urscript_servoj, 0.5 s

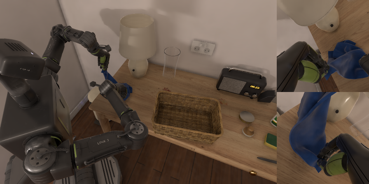R joints 80 1 -90 103 -133 70 -120, 375 181 85, 2 2 -100, 68 74 2, 0, tips 17 41 122, 22 55 126, 6 52 124, -13 48 122, -28 49 110. L joints 119 69 -92 133 91 -109 104, 343 287 244, -15 -15 -98, -70 -68 22, 0, tips 14 -42 123, 21 -46 124, 2 -49 126, -13 -47 121, -28 -49 109. Torso joints 331. Camera 263 -506 863, 23 64 -73, 93 -36 -3
servoj([1.3910, 0.0093, -1.5751, 1.7901, -2.3163, 1.2279, -2.0979]) # right
rq_move(255) # right
set_thumb([0.017, 0.041, 0.122]) # right
set_index([0.022, 0.055, 0.126]) # right
set_middle([0.006, 0.052, 0.124]) # right
set_ring([-0.013, 0.048, 0.122]) # right
set_little([-0.028, 0.049, 0.110]) # right
servoj([2.0788, 1.2025, -1.6036, 2.3190, 1.5856, -1.8954, 1.8238]) # left
rq_move(255) # left
set_thumb([0.014, -0.042, 0.123]) # left
set_index([0.021, -0.046, 0.124]) # left
set_middle([0.002, -0.049, 0.126]) # left
set_ring([-0.013, -0.047, 0.121]) # left
set_little([-0.028, -0.049, 0.109]) # left
set_torso([0.331])

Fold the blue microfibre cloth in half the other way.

servoj([1.5316, 0.0626, -1.4560, 1.7529, -2.0705, 1.2892, -2.2424]) # right
rq_move(254) # right
set_thumb([0.021, 0.075, 0.103]) # right
set_index([0.020, 0.031, 0.115]) # right
set_middle([0.005, 0.041, 0.119]) # right
set_little([-0.027, 0.050, 0.110]) # right
servoj([2.0956, 1.1912, -1.5863, 2.3039, 1.6111, -1.9154, 1.8204]) # left
set_thumb([0.021, -0.077, 0.102]) # left
set_index([0.018, -0.025, 0.113]) # left
set_middle([0.006, -0.036, 0.119]) # left
set_little([-0.028, -0.050, 0.109]) # left
